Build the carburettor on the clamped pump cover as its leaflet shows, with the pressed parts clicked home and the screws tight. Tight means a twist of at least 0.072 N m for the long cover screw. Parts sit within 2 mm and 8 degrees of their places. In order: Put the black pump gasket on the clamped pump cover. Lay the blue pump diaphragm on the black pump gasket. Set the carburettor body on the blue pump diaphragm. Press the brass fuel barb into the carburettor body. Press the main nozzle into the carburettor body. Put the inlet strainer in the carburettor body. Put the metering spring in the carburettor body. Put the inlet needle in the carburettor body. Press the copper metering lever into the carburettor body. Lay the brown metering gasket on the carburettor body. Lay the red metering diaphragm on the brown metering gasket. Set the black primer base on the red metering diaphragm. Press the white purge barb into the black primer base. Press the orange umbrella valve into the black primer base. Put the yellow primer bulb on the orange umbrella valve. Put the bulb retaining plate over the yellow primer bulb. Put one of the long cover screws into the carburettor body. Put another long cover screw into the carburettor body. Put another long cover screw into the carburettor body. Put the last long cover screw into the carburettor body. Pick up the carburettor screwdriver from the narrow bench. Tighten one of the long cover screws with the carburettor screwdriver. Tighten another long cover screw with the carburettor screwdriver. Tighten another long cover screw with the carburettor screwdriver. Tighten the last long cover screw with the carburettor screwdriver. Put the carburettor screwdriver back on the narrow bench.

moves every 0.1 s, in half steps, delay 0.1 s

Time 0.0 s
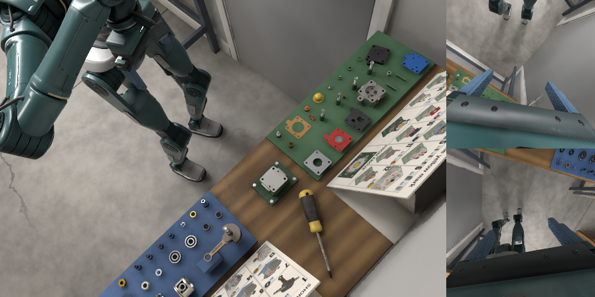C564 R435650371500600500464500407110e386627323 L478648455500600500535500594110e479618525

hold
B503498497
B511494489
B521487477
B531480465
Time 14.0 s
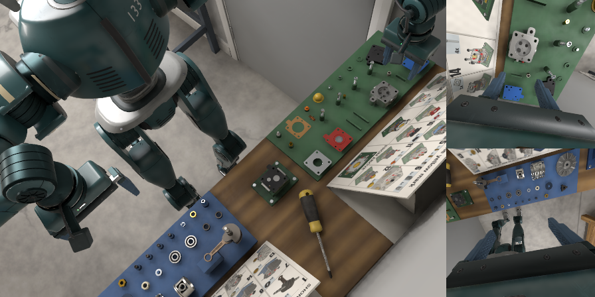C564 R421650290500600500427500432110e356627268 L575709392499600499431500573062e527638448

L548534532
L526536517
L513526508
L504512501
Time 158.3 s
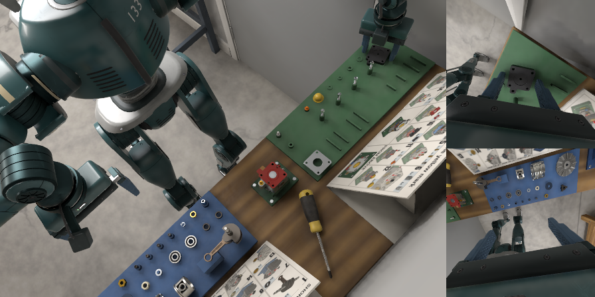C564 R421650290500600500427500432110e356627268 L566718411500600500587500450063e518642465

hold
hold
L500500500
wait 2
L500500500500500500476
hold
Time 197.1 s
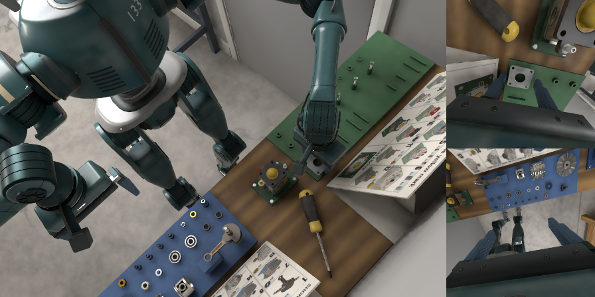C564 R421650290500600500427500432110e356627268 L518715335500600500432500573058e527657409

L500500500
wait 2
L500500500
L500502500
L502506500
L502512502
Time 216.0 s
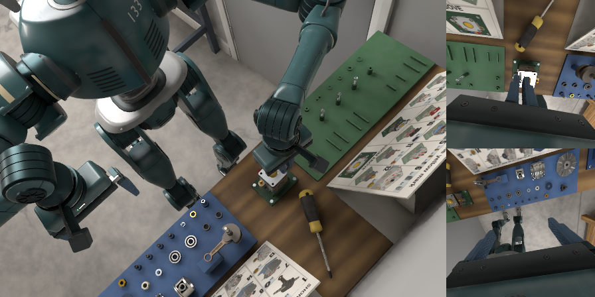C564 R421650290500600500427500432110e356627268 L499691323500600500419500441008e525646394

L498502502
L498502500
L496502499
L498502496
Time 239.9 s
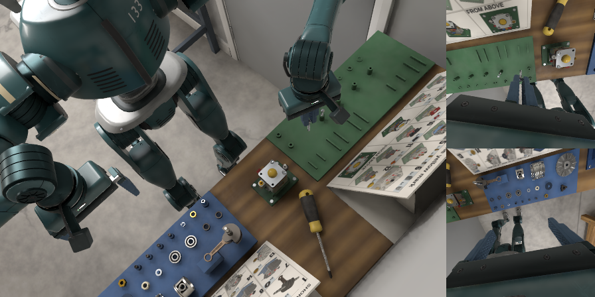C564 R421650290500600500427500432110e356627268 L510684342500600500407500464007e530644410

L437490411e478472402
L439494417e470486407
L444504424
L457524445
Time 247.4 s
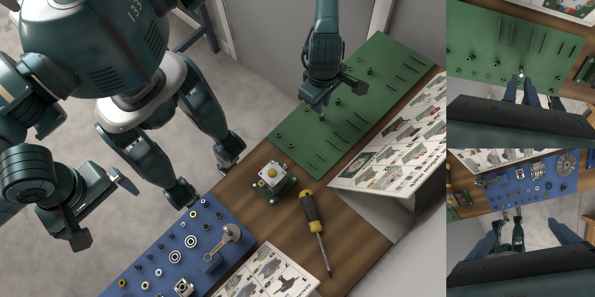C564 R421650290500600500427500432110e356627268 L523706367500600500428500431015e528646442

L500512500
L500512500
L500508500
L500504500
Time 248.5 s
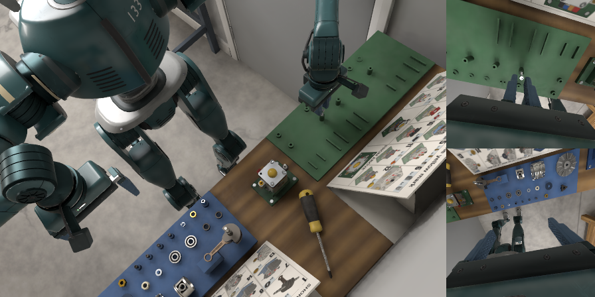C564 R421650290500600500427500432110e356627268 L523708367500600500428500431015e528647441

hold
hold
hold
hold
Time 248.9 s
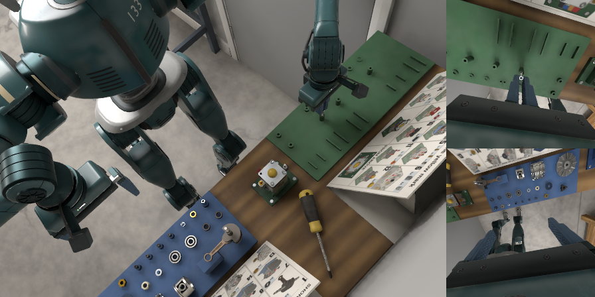C564 R421650290500600500427500432110e356627268 L523708367500600500428500431008e528647441

L500496500
L500490500
L502472500
L502452502
L497430494
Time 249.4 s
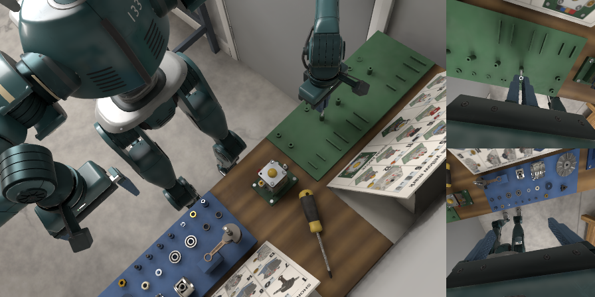C564 R421650290500600500427500432110e356627268 L524703367500600500427500431008e528645442

L490420481
L469426461
L451442446
L437466433
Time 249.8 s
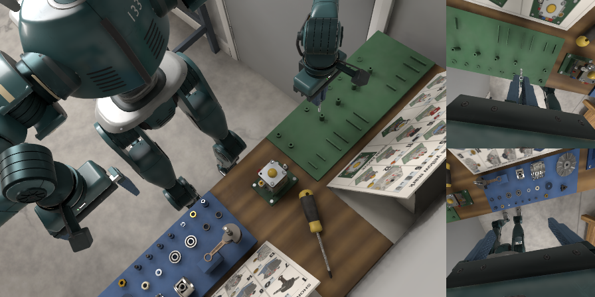C564 R421650290500600500427500432110e356627268 L518688360501600500428500431008e530642433

L432482424
L428490420
L426490420e491498396
L424492425e486494401
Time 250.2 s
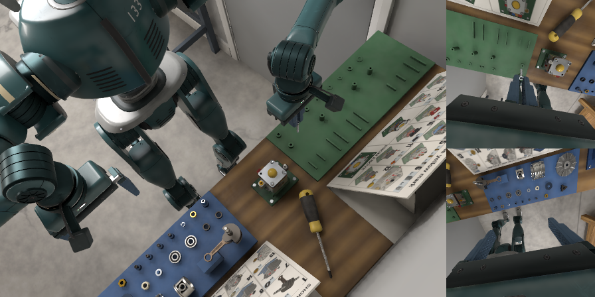C564 R421650290500600500427500432110e356627268 L503685343500600500428501431008e530643412

L427494426
L429502428
L433510432
L450522450
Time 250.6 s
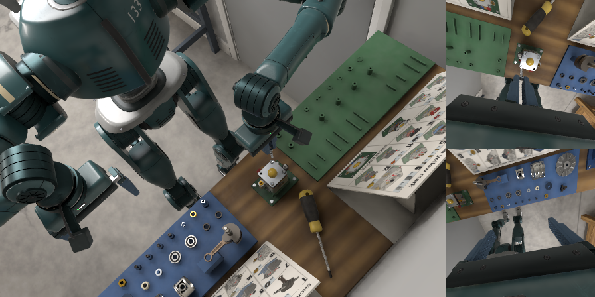C564 R421650290500600500427500432110e356627268 L488685328501600500428501431008e525643392

L468530472
L487526490
L496516497
hold
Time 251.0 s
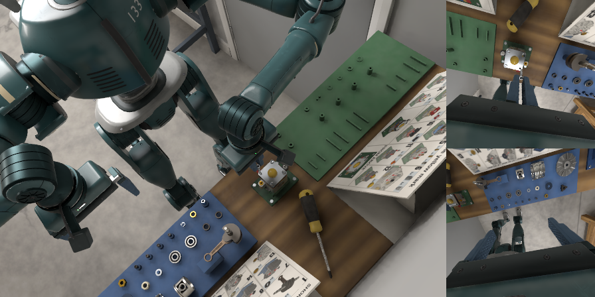C564 R421650290500600500427500432110e356627268 L484689324500600500428500431008e522645388

hold
L500500502
hold
hold
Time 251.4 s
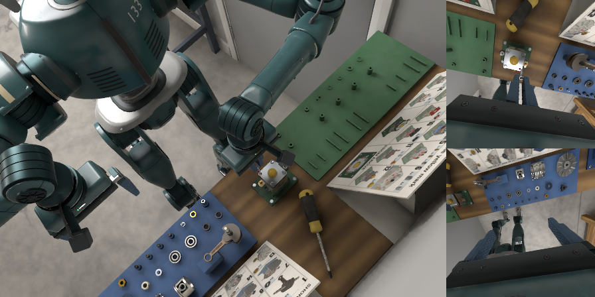C564 R421650290500600500427500432110e356627268 L484690324500600500428500431008e522646388

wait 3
L500502502
L502504504
L502508504
L500510504
L500508502
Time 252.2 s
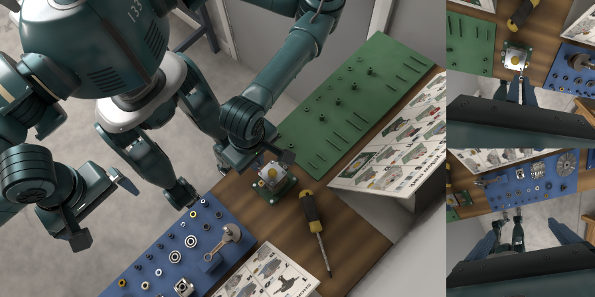C564 R421650290500600500427500432110e356627268 L484691325500600500428500431008e523646389

L500504500
hold
hold
hold
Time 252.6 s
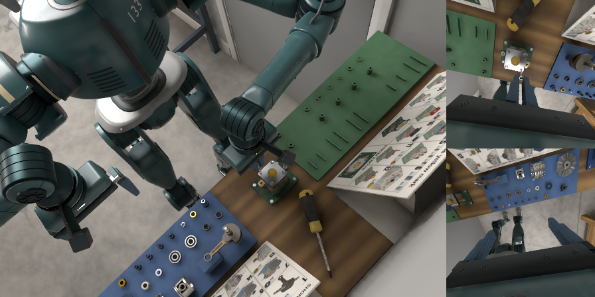C564 R421650290500600500427500432110e356627268 L484692325500600500428500431008e523647389

L500500500
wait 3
L500502500
L500504500
L500512500
L500520500
L500526500
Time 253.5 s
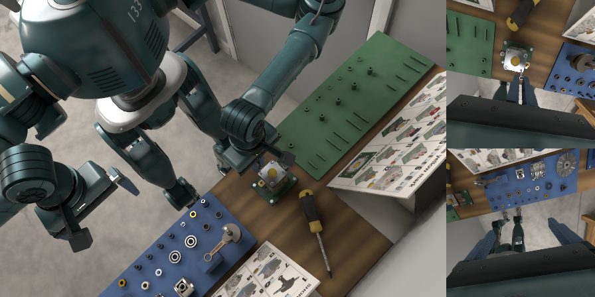C564 R421650290500600500427500432110e356627268 L484694325500600500428500431008e522647389

L502528500
L502528500
L500526500
L500522500
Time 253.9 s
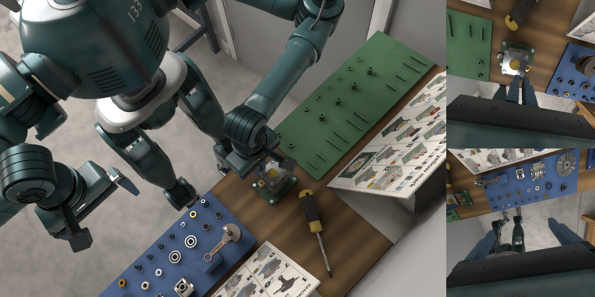C564 R421650290500600500427500432110e356627268 L484699325500600500428500431008e522650390

L500514500
L500508500
hold
hold
hold
L500502500
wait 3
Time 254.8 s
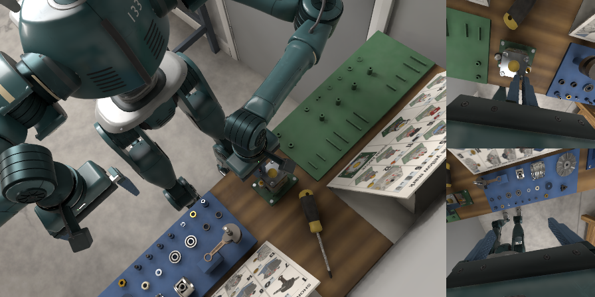C564 R421650290500600500427500432110e356627268 L484702325500600500428500431008e522651390

L500500500
hold
hold
L500500500500500500534
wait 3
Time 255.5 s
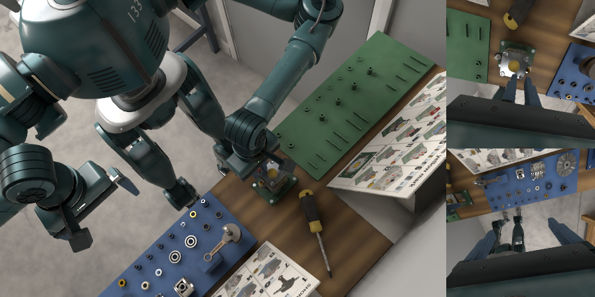C564 R421650290500600500427500432110e356627268 L484702325500600500428500431025e522651390

hold
hold
hold
hold
L500496500
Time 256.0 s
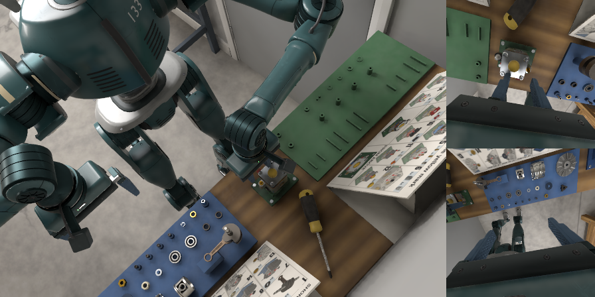C564 R421650290500600500427500432110e356627268 L484702325500600500428500431042e522651390

L500492500
L505482495500504500500
L513470488500508500500
L531472472500516500500
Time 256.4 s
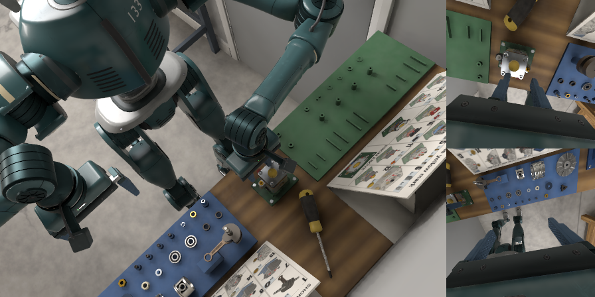C564 R421650290500600500427500432110e356627268 L485698324500600500426500433042e522649389

L554490451500528500500
L571512435500536500500
L580528428500540500500
L580538428500540500500
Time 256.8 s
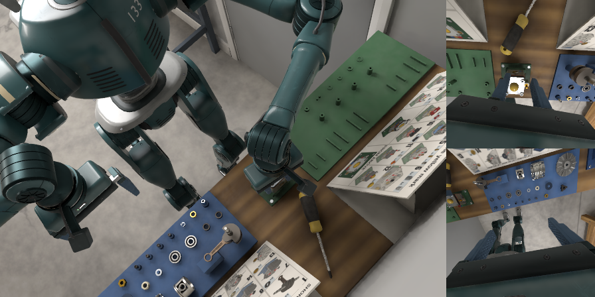C564 R421650290500600500427500432110e356627268 L496698314500600500414500449042e521647386

L576544432500540500500
L564546446498534498500
L550544462498528498500
L531536476498518498500
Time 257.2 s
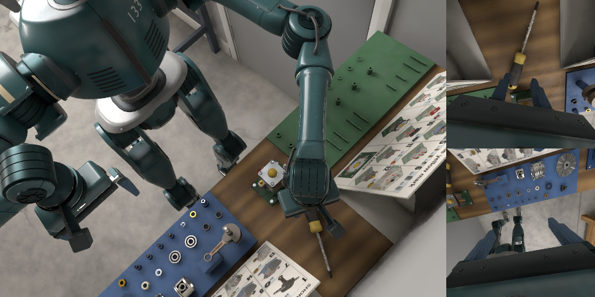C564 R421650290500600500427500432110e356627268 L512708301500600500403500475042e513649375

L515524488
L503512496
hold
L500502500
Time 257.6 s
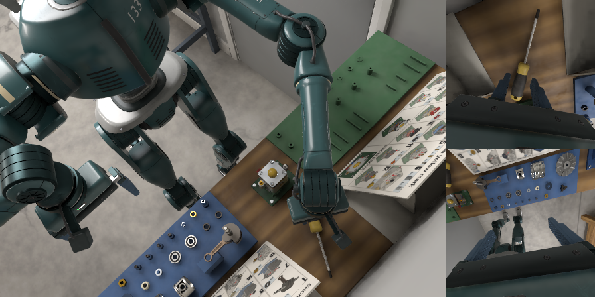C564 R421650290500600500427500432110e356627268 L514711299500600500402500479042e512650374

hold
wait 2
L498502500
L498504498
L498514498
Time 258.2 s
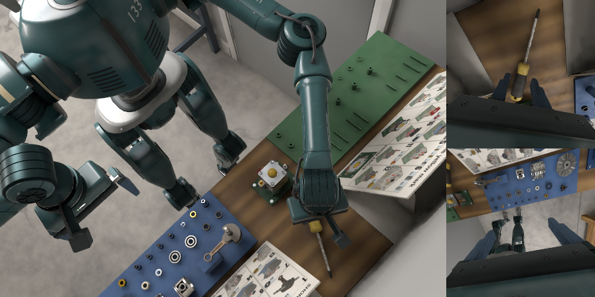C564 R421650290500600500427500432110e356627268 L514711299500600500402500478042e512650374

L498526496
L498536498
L498540500
L498534500
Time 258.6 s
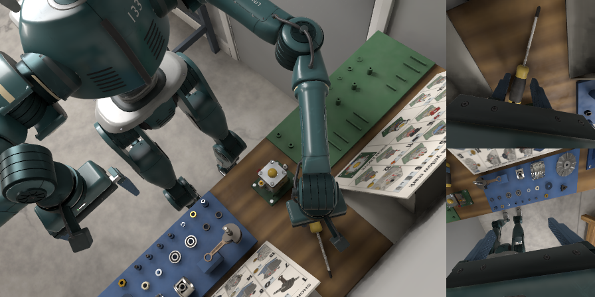C564 R421650290500600500427500432110e356627268 L513716299500600500402500478042e511652373

L500520500
L500510500
hold
hold
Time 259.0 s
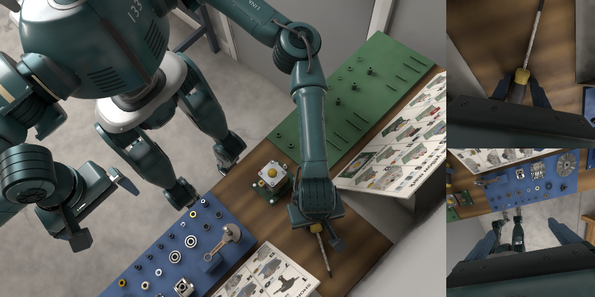C564 R421650290500600500427500432110e356627268 L513721299500600500402500478042e510654373

hold
R500500500500500500460 L500500500500502500460
R500500500500500500460 L500500500500502500460
R500500500500500500460 L500500500500500500462
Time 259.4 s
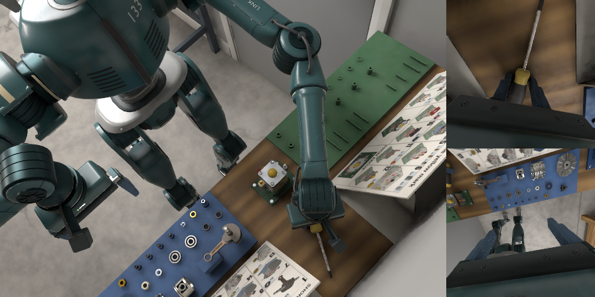C564 R421650290500600500427500432098e356627268 L513721299500600500402500479030e510654373

R500500500500500500461
hold
hold
hold
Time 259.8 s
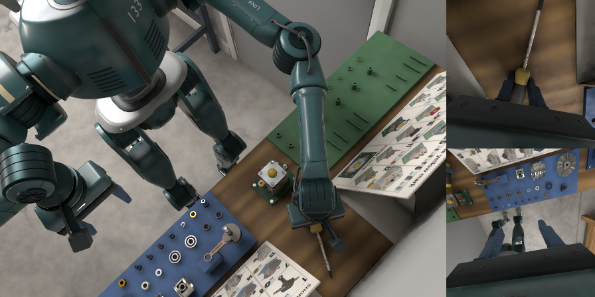C564 R421650290500600500427500432070e356627268 L513721299500600500402500479029e510654373

hold
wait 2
L500498500
L500494500
L500480500
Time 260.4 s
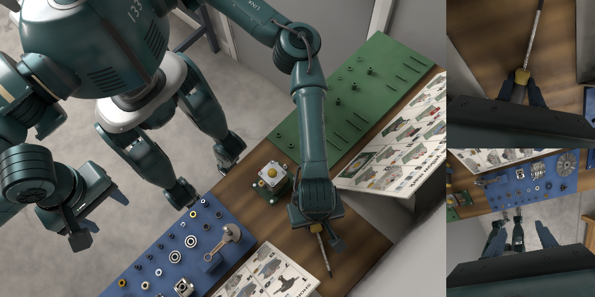C564 R421650290500600500427500432059e356627268 L513721299500600500402500479029e510654373

L500462500
L500448498500496502500
L500442498500492504500
L498444500499484510500
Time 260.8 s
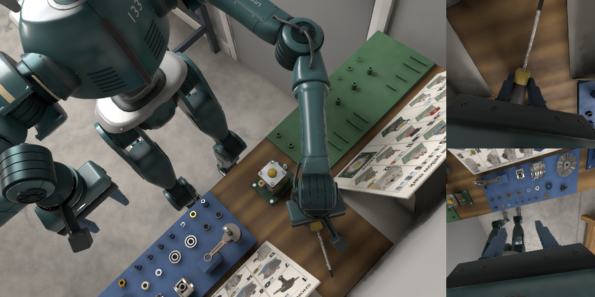C564 R421650290500600500427500432059e356627268 L513713298499600500403499477029e511650373

L496448502500474514500
L493452507500468518500
L489454505500468518500
R502500502 L487456508502468518500
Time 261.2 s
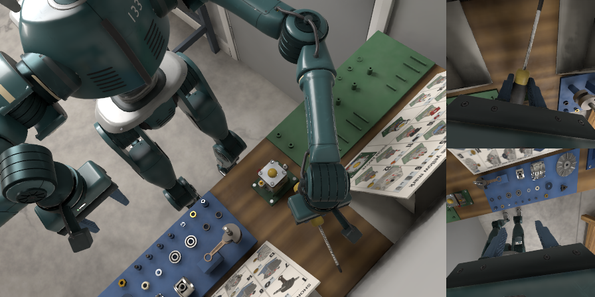C564 R421650290500600500427500432059e356627268 L512702299489599498409489459029e514647376

R506500503500498498500e500494500 L485456510504468518500
R515498510501492494500e500484502 L484458514504468520500
R529494521501484488500e506480501 L482458516504468520500
R542492529500476484500e512476501 L480460521506468519500
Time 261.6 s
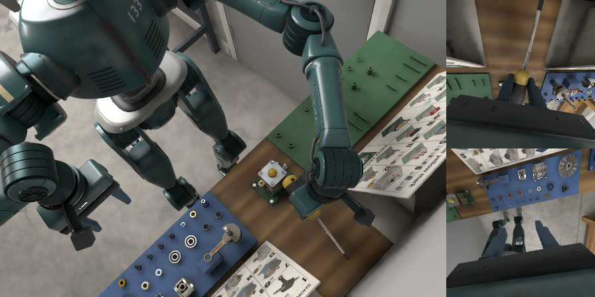C564 R422650291502600500429501430059e356625268 L509694301478598497421481442029e516645378

R549490534500472480500e516480500 L477460523508470519500
R553490536499472478500 L475462523508470519500
R555492538499470478500 L473460523508470519500
R557494535497470478500 L471462526510470519500
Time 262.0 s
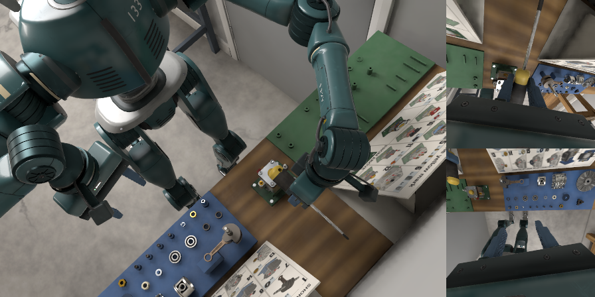C564 R432648298515599501444510418059e360622268 L505686306466594495440474424029e519645383

R556492531497472476500 L473464527513470521500
R554490530495472476500 L473466527513470521500
R552490532493472477500 L475468523513472521500
R553490536493472477500 L475468523515474520500
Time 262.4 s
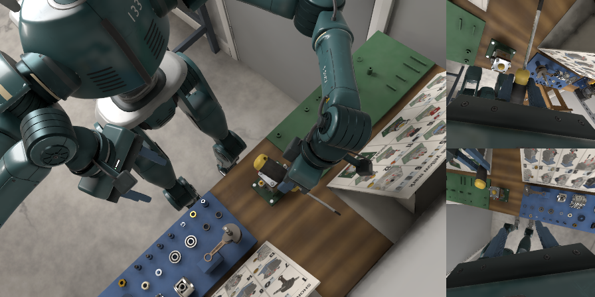C564 R445647305532595504467515407059e369623267 L498677312453588493465474410029e523646389

R553488538493472477500e530498500 L471466526515474520500
R553488538491474477500 L469466528517472520500
R555488538489474477500 L469466528517472520500
R555490538489474475500 L471466528517474522500
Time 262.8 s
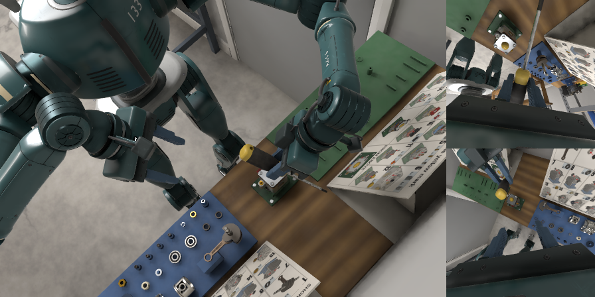C564 R455645312545589506486514402059e374623267 L493671316443582492484480403029e524646393

R556492533487474475500 L473464527519476522500
R552492532487478477500 L475466525519478520500
R550492528487480479500 L477466523518478518500
R537492522490484483500 L480474519514482516500
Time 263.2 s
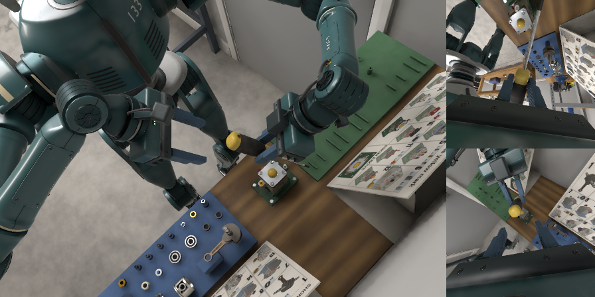C564 R466643320558581508506505400059e382624268 L487664322433574491505492400029e526647399

R520496514495490491500 L487484510509490511500
R507498507 L492494503505496505500
R502500502500500498500
R500500500500500498500
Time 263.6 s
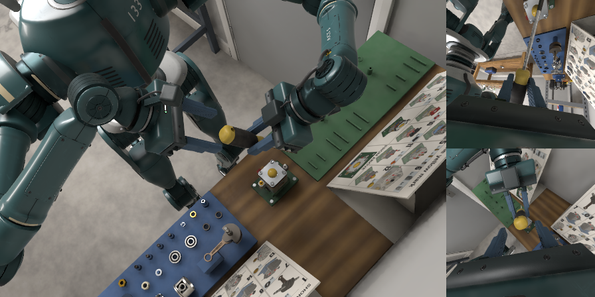C564 R472642323563577509514500401059e386624269 L484660324428569490514500401029e527647401

L500500502
hold
hold
hold
R502504500500500502500
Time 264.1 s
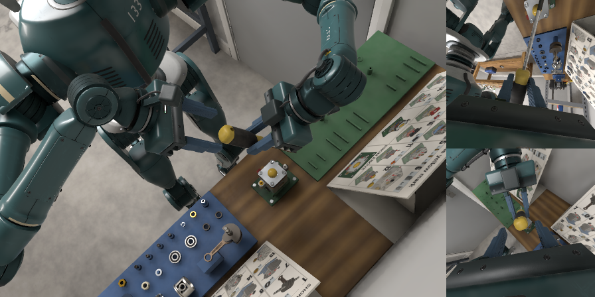C564 R472642323564576509514500401059e386625269 L484660325428569490514500401029e527647401

R506510501500500504500
R518522502
R529532503
R535542504
